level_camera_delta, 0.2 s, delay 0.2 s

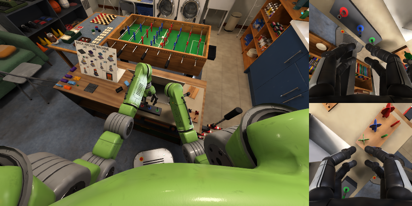R 178 673 355, 31 94 14, 39 0 -92, 18, tips 18 -17 147, 18 17 147, -18 17 146, -18 -17 146. L -31 642 362, 12 96 -25, 91 0 42, 20, tips 18 18 146, 18 -18 146, -18 -18 146, -18 18 147. Base. Camera 1551, 0 87 49, 100 0 0

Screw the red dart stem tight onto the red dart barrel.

R500500500500500500499t500500500i500499500m500500500r500500500 L500500500500500500499t500500500i500499500m500501500r500500500 B486529428
